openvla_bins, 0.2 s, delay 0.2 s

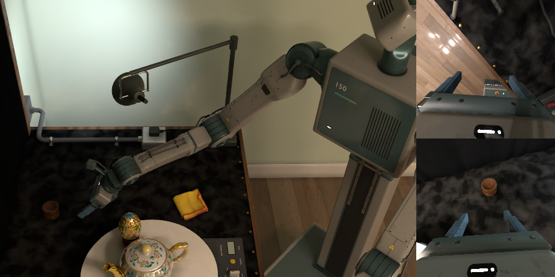R -392 209 1875, -69 54 48, 5 -63 78, 82. L 204 637 1451, -5 72 69, -75 -48 45, 110. Camera 1543, 6 -73 -69

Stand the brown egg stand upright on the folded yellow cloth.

102 127 135 133 109 127 190 128 128 128 128 128 128 255
